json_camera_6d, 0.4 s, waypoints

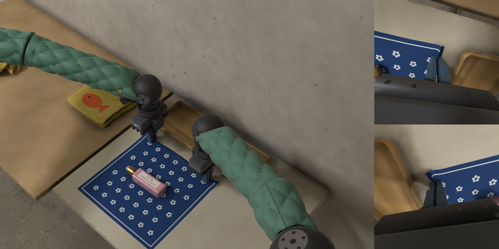R 58 154 1393, 1 67 75, -67 56 -49, 3. L -110 41 1496, 1 67 74, 67 -56 49, 4. Camera 1156, -1 -66 -75
{"right": {"position": [0.058, 0.154, 1.393], "rotation": [0.746, 0.492, -0.448, -0.666, 0.561, -0.492], "gripper": 0.003}, "left": {"position": [-0.110, 0.041, 1.496], "rotation": [-0.745, -0.489, 0.455, 0.667, -0.560, 0.491], "gripper": 0.004}}

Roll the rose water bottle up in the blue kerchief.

{"right": {"position": [0.059, 0.157, 1.395], "rotation": [0.747, 0.491, -0.449, -0.665, 0.560, -0.494], "gripper": 0.000}, "left": {"position": [-0.110, 0.044, 1.500], "rotation": [-0.745, -0.488, 0.455, 0.667, -0.560, 0.491], "gripper": 0.006}}
